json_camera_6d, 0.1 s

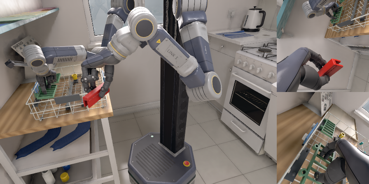R -463 -12 851, -7 87 48, -27 -48 84, 42, tips 15 18 124, 24 76 125, 6 76 125, -10 43 56, -22 42 51. L -126 0 515, -17 96 23, 92 24 -30, 15, tips 15 -31 124, 25 -59 126, 6 -61 125, -10 -43 56, -22 -41 51. Base. Camera 1328, -6 -86 -50
{"right": {"position": [-0.463, -0.012, 0.851], "rotation": [-0.961, 0.074, -0.265, -0.267, -0.481, 0.835], "gripper": 0.042, "thumb": [0.015, 0.018, 0.124], "index": [0.024, 0.076, 0.125], "middle": [0.006, 0.076, 0.125], "ring": [-0.010, 0.043, 0.056], "little": [-0.022, 0.042, 0.051]}, "left": {"position": [-0.126, 0.000, 0.515], "rotation": [0.344, -0.162, 0.925, 0.923, 0.239, -0.301], "gripper": 0.015, "thumb": [0.015, -0.031, 0.124], "index": [0.025, -0.059, 0.126], "middle": [0.006, -0.061, 0.125], "ring": [-0.010, -0.043, 0.056], "little": [-0.022, -0.041, 0.051]}, "base": [0.000, 0.000, 0.000]}

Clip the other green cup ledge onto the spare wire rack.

{"right": {"position": [-0.463, -0.012, 0.852], "rotation": [-0.961, 0.074, -0.265, -0.267, -0.481, 0.835], "gripper": 0.027, "thumb": [0.016, 0.032, 0.122], "index": [0.023, 0.068, 0.124], "middle": [0.005, 0.069, 0.123], "ring": [-0.010, 0.042, 0.056], "little": [-0.021, 0.042, 0.051]}, "left": {"position": [-0.126, 0.000, 0.515], "rotation": [0.344, -0.161, 0.925, 0.923, 0.239, -0.301], "gripper": 0.000, "thumb": [0.018, -0.053, 0.116], "index": [0.022, -0.046, 0.121], "middle": [0.006, -0.054, 0.122], "ring": [-0.010, -0.043, 0.056], "little": [-0.021, -0.041, 0.052]}, "base": [0.000, 0.000, 0.000]}
